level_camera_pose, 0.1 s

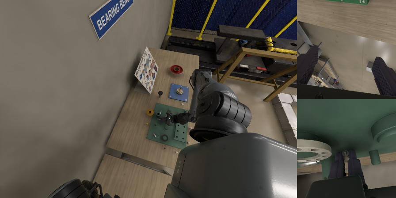R 117 874 282, -68 71 19, -27 0 -96, 10. L -114 526 -222, 33 76 -56, 52 35 78, 94. Base. Head -66 60. Camera 1766, 0 87 50, 100 0 0
R529718321432571519473500404010 L472632195533576444552535578094 B500500500 E500500

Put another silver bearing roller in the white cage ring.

R529717321432571519473500404000
